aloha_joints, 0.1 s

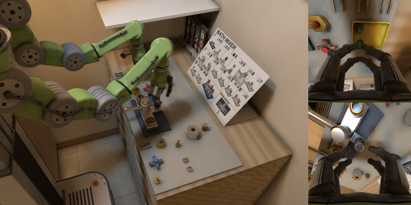R joints -26 33 9 69 122 145 114, 555 39 134, 0 0 -100, 82 58 0, 42, tips 19 -29 147, 18 29 147, -18 29 147, -18 -29 146. L joints 13 -2 49 55 36 -119 -63, 545 326 81, 10 10 -99, -1 100 10, 5, tips 19 10 146, 18 -11 147, -18 -5 145, -18 6 145. Torso joints 845. Base. Camera 280 -682 896, 22 66 -72, 95 -32 0
[0.230, -0.027, 0.864, 0.964, 0.626, -2.073, -1.102, 0.04, 0.019, 0.010, 0.146, 0.018, -0.011, 0.147, -0.018, -0.005, 0.145, -0.018, 0.006, 0.145, -0.461, 0.574, 0.159, 1.211, 2.137, 2.530, 1.982, 0.33, 0.019, -0.029, 0.147, 0.018, 0.029, 0.147, -0.018, 0.029, 0.147, -0.018, -0.029, 0.146, 0.845, 0.000, 0.000, 0.000]

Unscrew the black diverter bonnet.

[0.232, -0.024, 0.840, 0.962, 0.608, -2.040, -1.121, 0.00, 0.019, -0.004, 0.140, 0.018, 0.010, 0.137, -0.018, 0.012, 0.137, -0.018, -0.011, 0.137, -0.459, 0.582, 0.118, 1.206, 2.197, 2.451, 2.040, 0.33, 0.019, -0.029, 0.147, 0.018, 0.029, 0.146, -0.018, 0.029, 0.147, -0.018, -0.029, 0.146, 0.845, 0.000, 0.000, 0.000]
